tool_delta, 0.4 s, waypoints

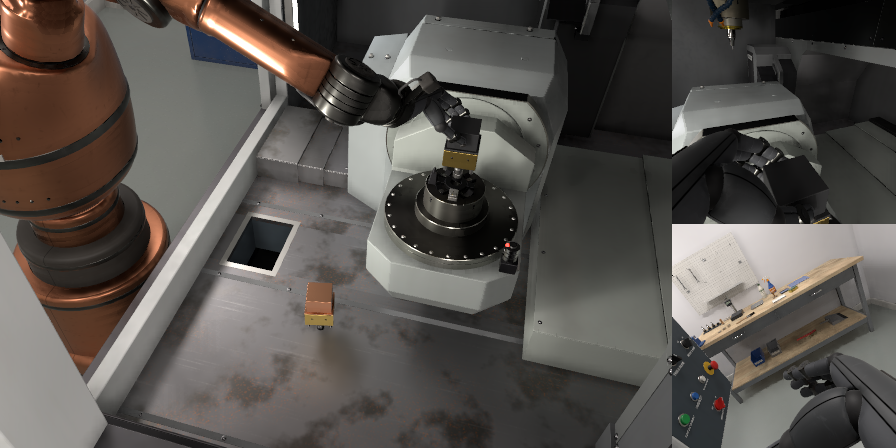R -790 436 609, 69 29 -66, -72 18 -67, 81, tips 13 -10 103, 18 89 104, 3 90 105, -11 90 102. L 188 523 732, 74 64 -20, -27 1 -96, 38, tips 12 -20 104, 17 -70 105, 3 -71 105, -11 -73 102. Camera 917, 0 70 71, 100 0 0

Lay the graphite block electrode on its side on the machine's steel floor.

R500500499 L524499480500500500485t506469487i500519497m501511498r500505500
